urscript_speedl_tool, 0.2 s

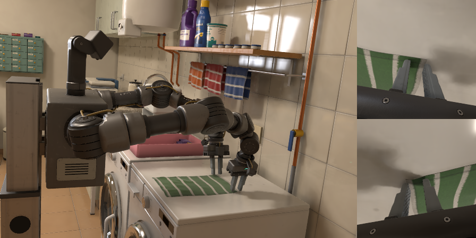R 276 505 1333, -9 97 24, -93 0 -37, 24. L 216 505 1512, 9 97 -24, 93 0 37, 24. Base. Camera 1375, 2 18 98, 100 -8 0

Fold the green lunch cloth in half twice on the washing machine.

speedl(in_tool([0.005, 0.001, 0.016, 0.00, 0.00, 0.00]), a=5) # right
rq_move(199) # right
speedl(in_tool([0.004, -0.001, 0.016, 0.00, 0.00, 0.00]), a=5) # left
rq_move(200) # left
set_base([0.000, 0.000, 0.00])
